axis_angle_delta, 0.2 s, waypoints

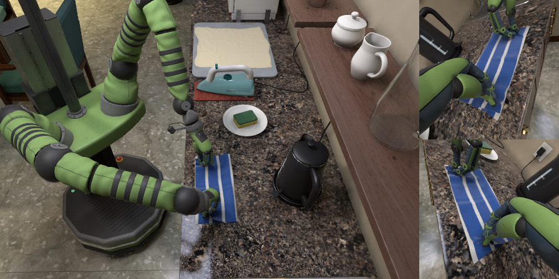R 745 52 20, 0 -5 -100, -2 100 -5, 0, tips 15 35 146, 23 49 143, 6 51 143. L 568 203 20, -5 0 -100, -100 -2 5, 0, tips 15 -36 146, 23 -46 143, 6 -47 144. Camera 1096 -303 991, -45 47 -76, 72 70 1

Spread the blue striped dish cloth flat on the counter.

right position: 0.0 -0.1 0.0; gripper: 1.2; thumb: 0.0 -0.8 0.0; index: 0.0 0.6 0.0; middle: 0.0 0.5 0.0
left position: 0.2 0.0 0.0; rotation: 0.98 -0.21 -0.02 0.4; gripper: 0.8; thumb: 0.0 0.8 0.0; index: 0.1 -0.8 0.1; middle: 0.0 -0.6 0.0
